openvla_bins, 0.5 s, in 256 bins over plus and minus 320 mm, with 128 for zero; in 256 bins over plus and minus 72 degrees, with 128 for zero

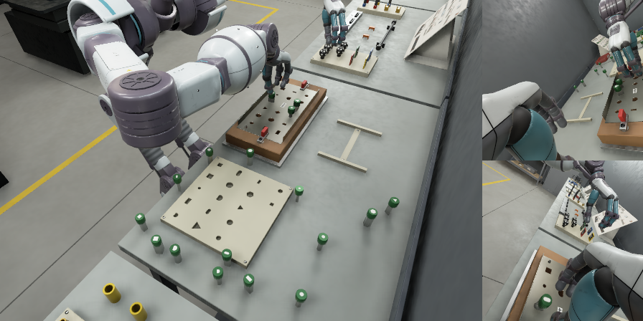R 120 -263 1096, 4 68 73, 65 -58 50, 35, tips 21 30 153, 34 86 155, 9 86 155. L 358 -475 1225, 7 93 36, -14 -35 93, 50, tips 21 -23 154, 30 -93 154, 6 -93 154. Base. Camera 1567, 0 -70 -71

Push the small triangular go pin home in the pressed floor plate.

159 161 93 127 147 148 75 128 128 128 128 128 128 128 128 128 128 128 128 128 128 128 106 128 128 128 128 128 128 128 128 128 128 128 128
